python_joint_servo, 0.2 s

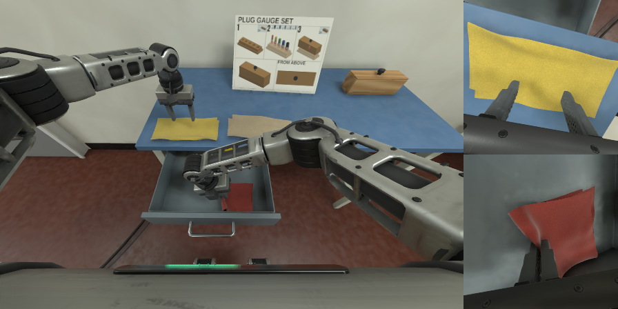R joints 66 -8 -114 73 -108 85 91, 326 30 761, -1 -33 -94, -1 -94 33, 4. L joints 85 24 -97 58 91 -80 -147, 574 185 922, 0 0 -100, 1 100 0, 64. Torso joints 458. Base. Head 0 54. Camera 113 0 1320, 58 0 -81, 0 -100 0
right.servo_j([1.144, -0.145, -1.982, 1.274, -1.893, 1.479, 1.588])
right.gripper.move(0.004)
left.servo_j([1.477, 0.420, -1.695, 1.007, 1.584, -1.392, -2.558])
left.gripper.move(0.064)
torso.move(0.458)
base.move(0.000, 0.000, 0.000)
head.move(-0.002, 0.949)

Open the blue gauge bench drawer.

right.servo_j([1.134, -0.172, -1.990, 1.241, -1.897, 1.486, 1.589])
right.gripper.move(0.005)
head.move(-0.005, 0.948)
